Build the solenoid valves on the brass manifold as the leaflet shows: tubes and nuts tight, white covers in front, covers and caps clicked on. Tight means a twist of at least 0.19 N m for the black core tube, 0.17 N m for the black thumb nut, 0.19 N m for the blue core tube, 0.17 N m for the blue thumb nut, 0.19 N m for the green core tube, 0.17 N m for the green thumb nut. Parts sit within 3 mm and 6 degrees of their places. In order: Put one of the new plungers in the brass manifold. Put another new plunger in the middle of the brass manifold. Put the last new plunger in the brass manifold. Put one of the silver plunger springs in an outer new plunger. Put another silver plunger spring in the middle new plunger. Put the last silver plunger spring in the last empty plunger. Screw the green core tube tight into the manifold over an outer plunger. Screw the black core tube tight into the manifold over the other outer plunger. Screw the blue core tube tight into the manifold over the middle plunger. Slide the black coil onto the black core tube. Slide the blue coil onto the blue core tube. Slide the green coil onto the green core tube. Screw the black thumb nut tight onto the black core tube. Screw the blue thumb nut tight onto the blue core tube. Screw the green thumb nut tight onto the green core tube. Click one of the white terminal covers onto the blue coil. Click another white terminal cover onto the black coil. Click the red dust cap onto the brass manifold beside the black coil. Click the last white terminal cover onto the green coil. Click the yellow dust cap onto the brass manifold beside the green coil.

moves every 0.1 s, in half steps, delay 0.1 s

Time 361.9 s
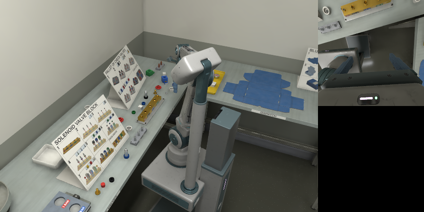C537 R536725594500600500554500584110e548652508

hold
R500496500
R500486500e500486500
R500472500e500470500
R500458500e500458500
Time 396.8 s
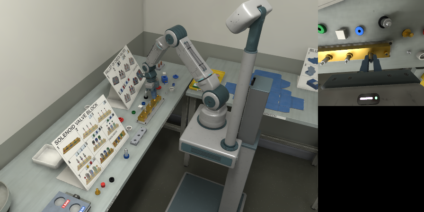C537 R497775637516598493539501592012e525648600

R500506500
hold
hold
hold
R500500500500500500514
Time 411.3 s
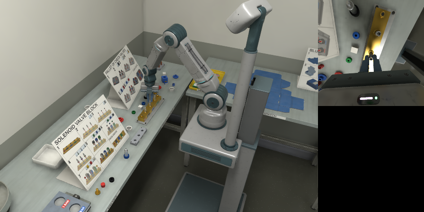C537 R490770621500600500600500495011e523640580

hold
hold
hold
R500500500500500500514
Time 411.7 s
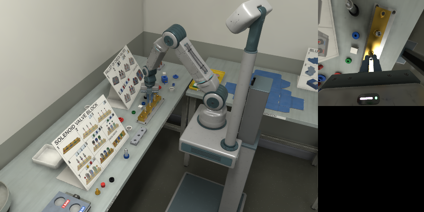C537 R490771621500600500600500495011e522641581

hold
hold
hold
R499494497
R493482495497500501500
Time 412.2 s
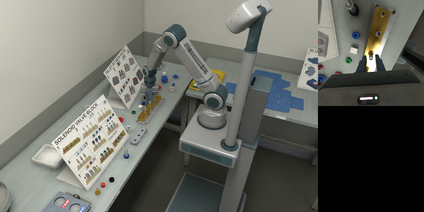C537 R490771621500600500600500495025e522641581

R484464486496496501500
R468450471494494500500
R446440455492490499500
R426434439489488500500
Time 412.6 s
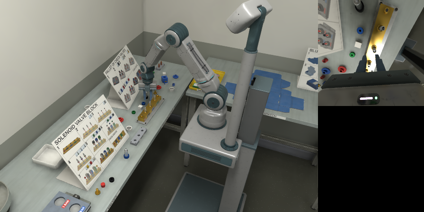C537 R485763617500600497600500498025e524638578

R413436430485486499500
R406444424484486498500
R402454420484484498500
R398460416484484498500
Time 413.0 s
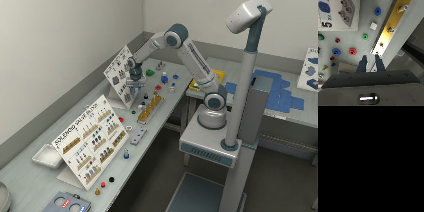C537 R467750602501599487600500508025e524637572

R400460419485486499500
R406464424485488499500
R423468436487488500500
R444478454492492499500
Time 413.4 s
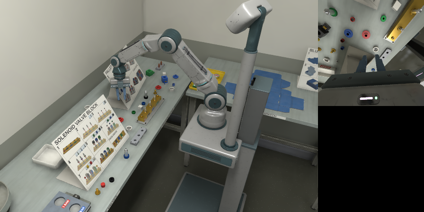C537 R447742586504597478598500518025e516642569

R466486475496496501500
hold
R498498499
hold
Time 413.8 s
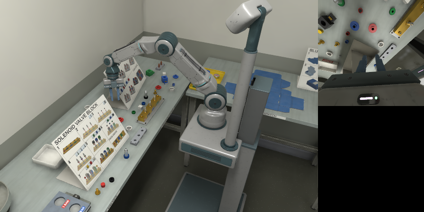C537 R441740581505597475598500521025e512645568

hold
B504500500
B515500500
B531500500
